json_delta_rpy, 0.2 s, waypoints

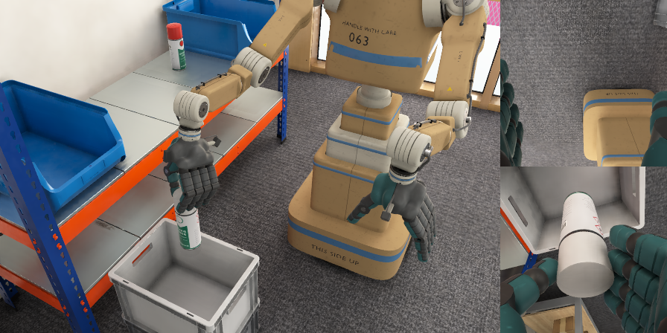R 773 -310 685, 27 -2 -96, 27 96 6, 53, tips 0 -40 179, 43 39 183, 14 39 183, -14 39 183, -43 38 183. L 650 242 706, -7 0 -100, 0 -100 0, 156, tips 0 97 180, 43 -93 183, 14 -93 183, -14 -93 183, -43 -93 183. Camera 1519 347 1539, -68 -40 -61, -49 87 -2

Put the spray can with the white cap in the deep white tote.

{"right": {"position": {"x": 0.0, "y": 0.3, "z": -18.2}, "rotation": {"roll": 0.0, "pitch": -0.1, "yaw": 0.0}, "grip": 0.24, "thumb": {"thumb_x": 0.0, "thumb_y": 26.3, "thumb_z": -7.6}, "index": {"index_x": 0.0, "index_y": -12.7, "index_z": -2.8}, "middle": {"middle_x": 0.0, "middle_y": -13.7, "middle_z": -2.8}, "ring": {"ring_x": 0.0, "ring_y": -12.7, "ring_z": -2.8}, "little": {"little_x": 0.0, "little_y": -12.6, "little_z": -2.8}}, "left": {"position": {"x": -1.5, "y": 0.0, "z": -27.9}, "rotation": {"roll": 0.1, "pitch": 0.6, "yaw": 0.0}}}
